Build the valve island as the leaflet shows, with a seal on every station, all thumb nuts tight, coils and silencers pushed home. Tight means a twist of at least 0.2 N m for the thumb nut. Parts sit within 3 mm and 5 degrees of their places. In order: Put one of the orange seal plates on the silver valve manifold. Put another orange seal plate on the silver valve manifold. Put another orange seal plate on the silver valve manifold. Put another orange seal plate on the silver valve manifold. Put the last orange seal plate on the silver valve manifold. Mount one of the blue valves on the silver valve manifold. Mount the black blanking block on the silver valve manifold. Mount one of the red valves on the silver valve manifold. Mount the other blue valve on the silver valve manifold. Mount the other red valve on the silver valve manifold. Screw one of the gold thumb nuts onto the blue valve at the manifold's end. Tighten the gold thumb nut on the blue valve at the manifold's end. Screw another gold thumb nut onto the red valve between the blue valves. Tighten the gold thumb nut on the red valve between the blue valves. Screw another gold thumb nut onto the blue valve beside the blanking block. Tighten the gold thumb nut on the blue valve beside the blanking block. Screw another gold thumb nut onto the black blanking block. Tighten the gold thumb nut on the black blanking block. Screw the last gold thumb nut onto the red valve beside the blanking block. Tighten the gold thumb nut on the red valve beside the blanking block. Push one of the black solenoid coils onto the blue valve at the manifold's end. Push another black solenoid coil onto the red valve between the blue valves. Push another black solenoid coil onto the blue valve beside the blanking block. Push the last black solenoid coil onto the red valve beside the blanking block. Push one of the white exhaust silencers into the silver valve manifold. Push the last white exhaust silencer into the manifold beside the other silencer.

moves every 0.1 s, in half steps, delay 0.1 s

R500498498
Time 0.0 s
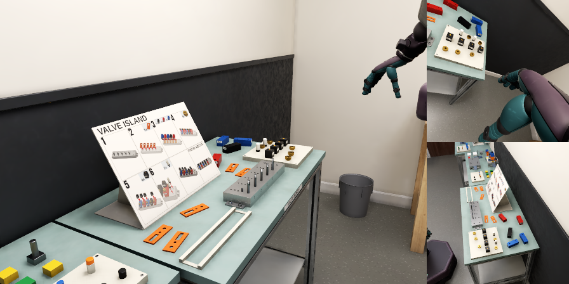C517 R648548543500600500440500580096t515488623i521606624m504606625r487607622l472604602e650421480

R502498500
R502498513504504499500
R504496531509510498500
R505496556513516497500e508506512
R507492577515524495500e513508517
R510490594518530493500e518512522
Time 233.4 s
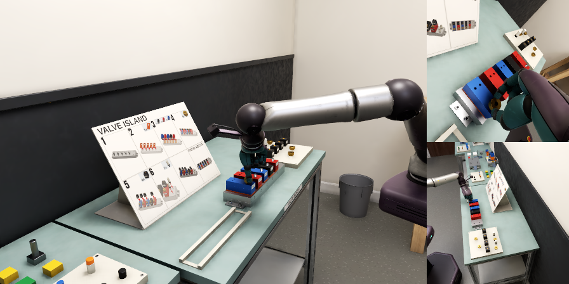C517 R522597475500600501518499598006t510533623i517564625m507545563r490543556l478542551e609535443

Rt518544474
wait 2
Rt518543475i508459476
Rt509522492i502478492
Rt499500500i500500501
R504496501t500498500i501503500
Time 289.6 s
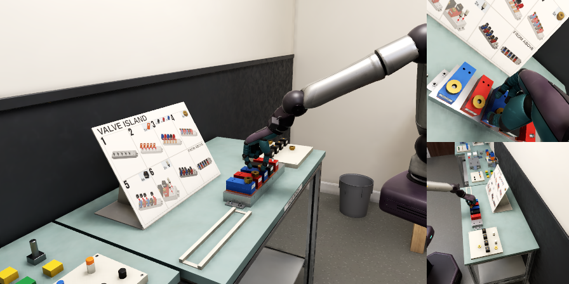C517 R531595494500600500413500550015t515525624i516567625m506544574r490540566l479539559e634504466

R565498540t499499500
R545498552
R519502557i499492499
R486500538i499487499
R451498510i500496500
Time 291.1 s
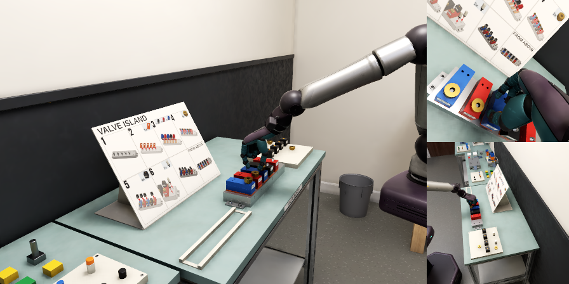C517 R529595495500600500414500550014t516526624i515568625m506544574r490540566l479539559e632505466

R528498483
R549498488
R566498505
R567498530
R558500546
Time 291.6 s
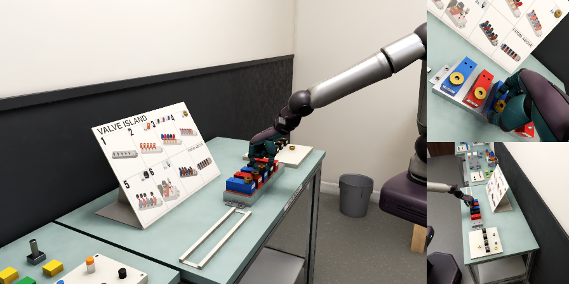C517 R537595494499600500413499550016t516526624i516571626m506544574r490540566l479539559e640502467

R534502556
R506508550i499491499
R465506523i500493499
R439500500i500498500
R436498473
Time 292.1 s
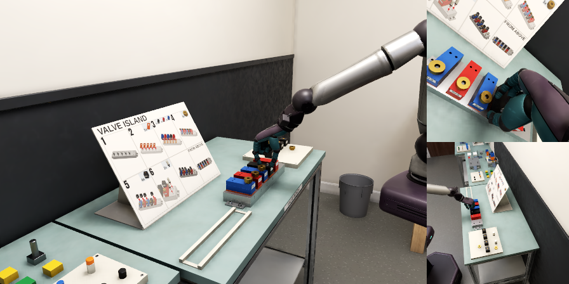C517 R538595502500600500413500550014t515526624i515567625m506544574r490540566l479539559e640501470

R448498453i500501500
R474498446
R502498449t508510500
R537498477t506511499
R563498503t501503500
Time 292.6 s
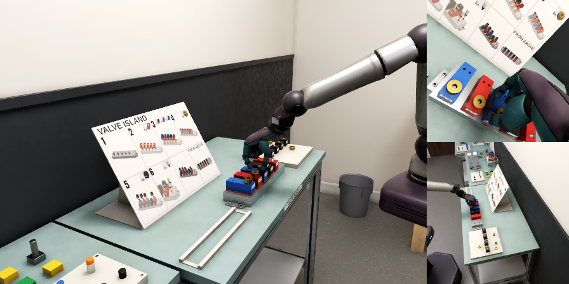C517 R532595493500600500413500550014t516526625i515568625m506544574r490540566l479539559e635504466

R568498528t499500500
R558498546t498498500
R534502556
R506504552i499489499
R467502524i500491499
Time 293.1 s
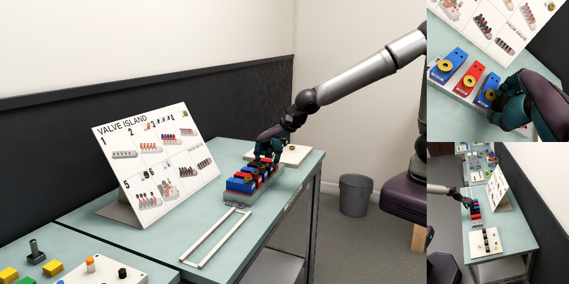C517 R541595501499600500413499550015t515526624i515569625m506544574r490540566l479539559e641500470

R439500498i500497500e444524485
R436498473i500501500
R446498452i500501500
R474498446i500501500
R503500447t510510500
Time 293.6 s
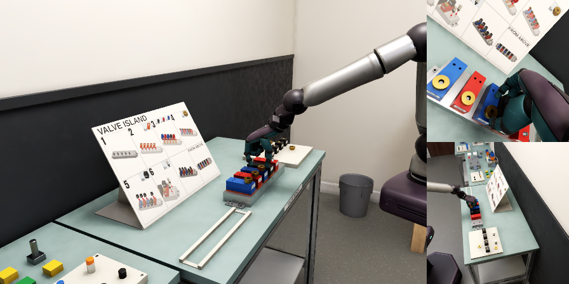C517 R531595498500600500414500550025t507516625i515568625m506544574r490540566l479539559e634504468

R538500475t508512499
R563498503t502503500
R567496530t499500500
R558498548t498498500
R534502556
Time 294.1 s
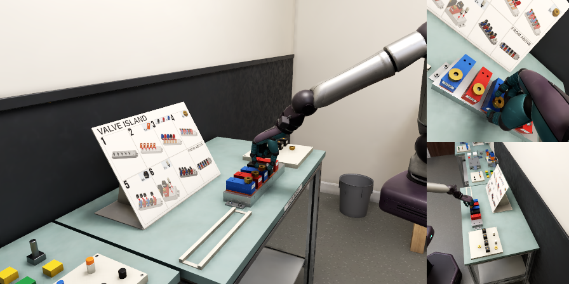C517 R537594495498600500413499550017t516527624i516573626m506544574r490540566l479539559e640502466

R504508550i499494499
R468508526i499496499
R439500500i500498500
R439498471i500500501
R448498453
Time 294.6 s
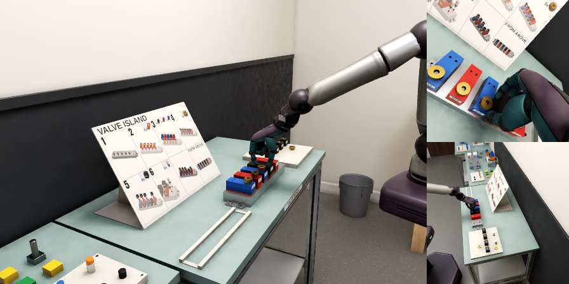C517 R535595501500600500414500550015t515525624i515567625m506544574r490540566l479539559e637502470

R474498446
R502500449t509510500
R535500477t507511499i500500499
R563498501t501503500
R568496528t499499500
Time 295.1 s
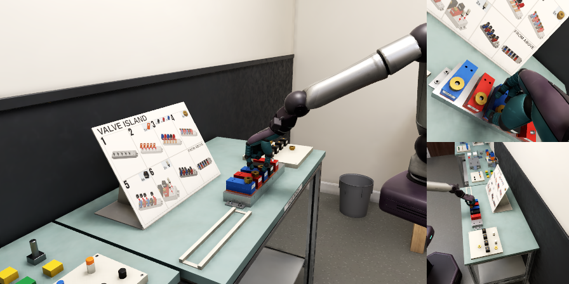C517 R534595494500600500414500550013t517528624i515568625m506544574r490540566l479539559e637503466

R558498546
R532502555i499496500
R502508549
R468508526i499495500
R441500500i500499500
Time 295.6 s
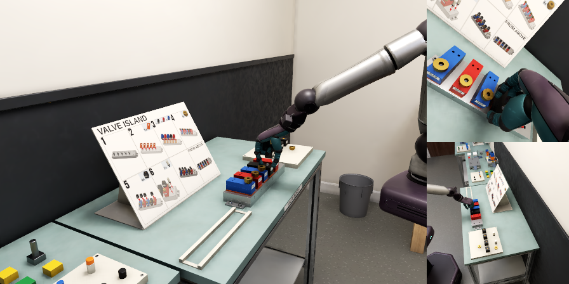C517 R540595501499600500414499550015t516526624i515568626m506544574r490540566l479539559e641500470

R439498471
R448498453
R474498446
R502500449t508510500
R535500477t506511499e530492482
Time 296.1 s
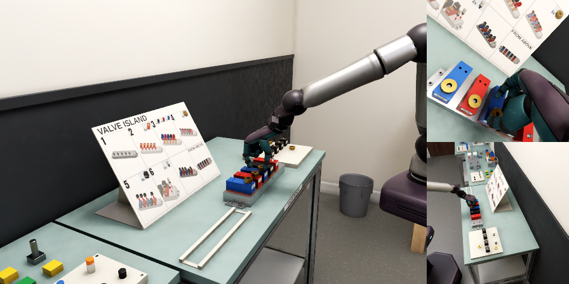C517 R530595495500600500413500550019t514522625i515568626m506544574r490540566l479539559e634504467

R563498503t501503500
R568496528t499499500
R558498546
R534502556
R504506550i499495499
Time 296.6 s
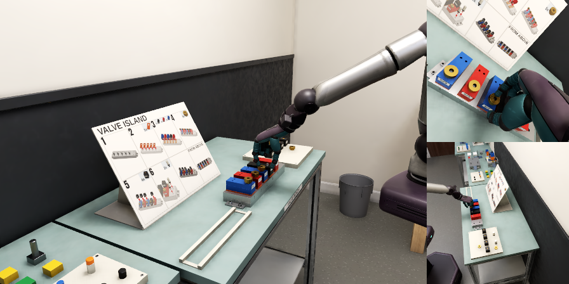C517 R540594498498600500413499550016t515526625i516570626m506544574r490540566l479539559e642500468

R466508526i499496499
R439500500
R438498473i499500500
R448498453i500501500
R474498446
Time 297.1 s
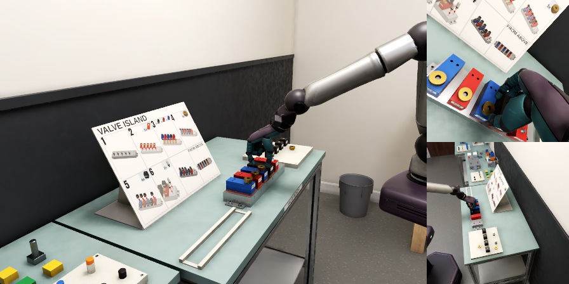C517 R533595500500600500414500550021t510520625i515568625m506544574r490540566l479539559e635503469

R502500449t508510499
R536502475t507511499
R563498503t502503499
R568496528t500499500
R558498546t498498500
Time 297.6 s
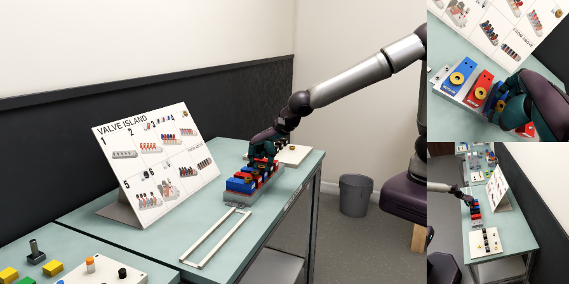C517 R536595494499600500413499550013t517528624i515569625m506544574r490540566l479539559e637503465

R534502554i499497500
R502506549i499494499
R468506526
R441500500i500498500
R438498473i500500501
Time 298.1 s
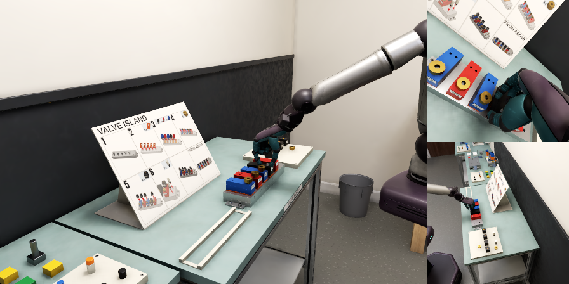C517 R538595502500600500414500550014t515526624i515567625m506544574r490540566l479539559e640501470

R446498452
R474498446
R503502447t508508500i500500499
R538504475t507507500
R563498501t502502500
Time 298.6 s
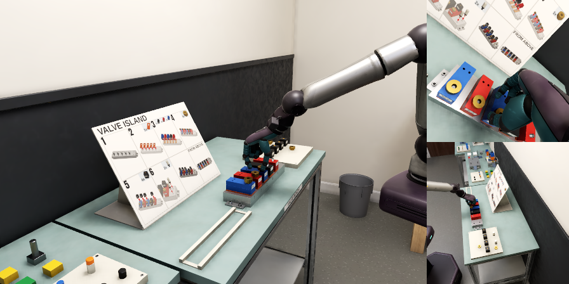C517 R531595494500600500413500550015t515526624i515568626m506544574r490540566l479539559e634504466

R567496530
R558498546t499499500
R532502555t499499500
R504506550t499499500i500494500
R487504534
